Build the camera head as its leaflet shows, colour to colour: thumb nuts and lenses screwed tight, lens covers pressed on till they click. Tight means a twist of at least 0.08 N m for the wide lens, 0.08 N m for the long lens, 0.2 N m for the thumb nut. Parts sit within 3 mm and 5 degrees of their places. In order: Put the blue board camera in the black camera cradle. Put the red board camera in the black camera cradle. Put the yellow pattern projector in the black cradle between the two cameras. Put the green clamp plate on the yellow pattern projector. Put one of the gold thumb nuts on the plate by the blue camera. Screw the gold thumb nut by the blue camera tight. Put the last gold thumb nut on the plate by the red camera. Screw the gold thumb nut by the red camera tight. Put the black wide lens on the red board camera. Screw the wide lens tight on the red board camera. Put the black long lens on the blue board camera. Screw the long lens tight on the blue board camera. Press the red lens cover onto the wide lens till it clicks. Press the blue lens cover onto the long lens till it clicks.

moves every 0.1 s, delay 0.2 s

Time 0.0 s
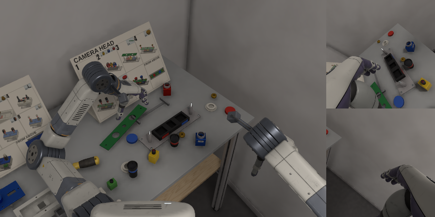C546 R578695389500600500576500565096t515488623i521606624m504606625r487607622l472604602e602664303 L478713456500600500424500435096t515512623i521394624m504394625r487393622l472396602e410724414

hold
B501500495
B502500483
B504500467
B507500451
B509501438
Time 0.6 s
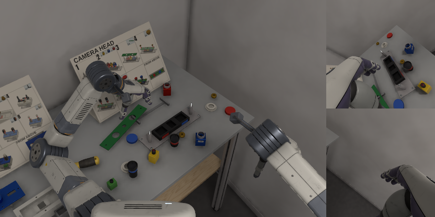C546 R582695385500600500579500562096t515488623i521606624m504606625r487607622l472604602e603664298 L486713457500600500421500438096t515512623i521394624m504394625r487393622l472396602e417724418

B510501431
B510501428
B510502430
B508503436
